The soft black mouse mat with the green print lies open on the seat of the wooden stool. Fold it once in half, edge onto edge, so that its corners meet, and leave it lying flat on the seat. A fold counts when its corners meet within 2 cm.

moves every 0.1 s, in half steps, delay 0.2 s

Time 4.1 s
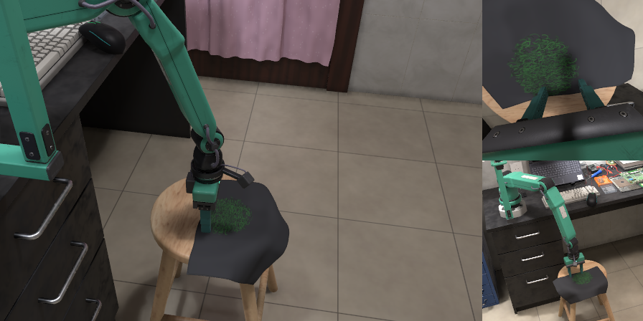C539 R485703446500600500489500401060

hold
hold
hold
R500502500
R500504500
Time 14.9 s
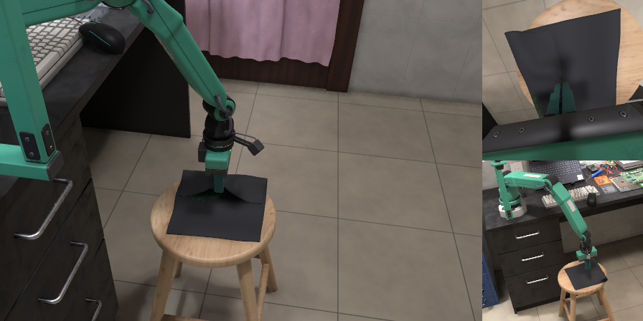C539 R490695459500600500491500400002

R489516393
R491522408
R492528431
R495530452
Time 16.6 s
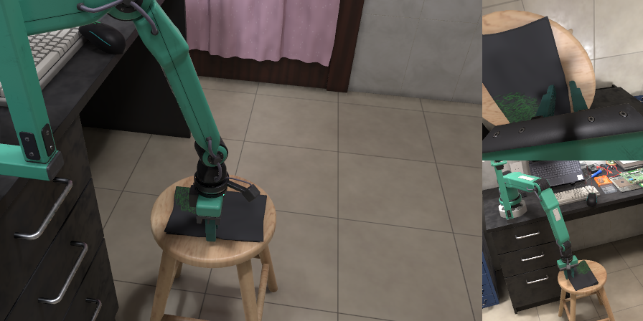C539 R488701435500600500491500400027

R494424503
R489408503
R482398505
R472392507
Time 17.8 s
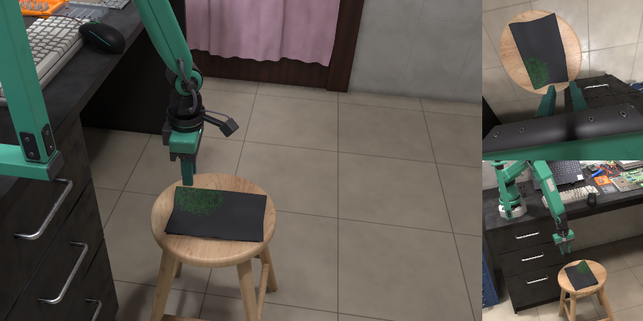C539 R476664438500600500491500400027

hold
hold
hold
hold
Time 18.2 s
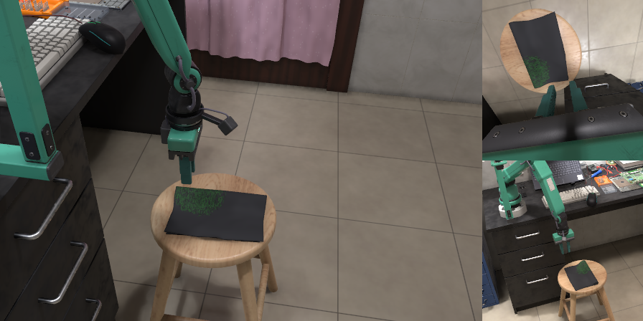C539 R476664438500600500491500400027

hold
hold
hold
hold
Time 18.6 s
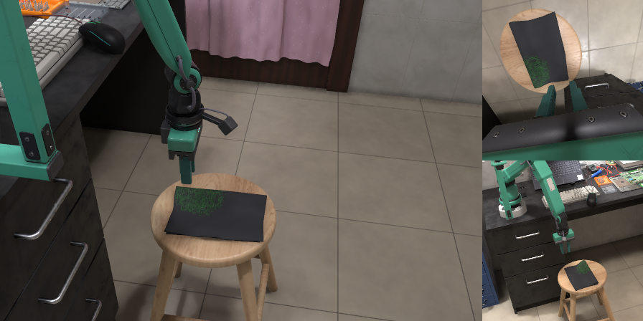C539 R476664439500600500491500400027

done
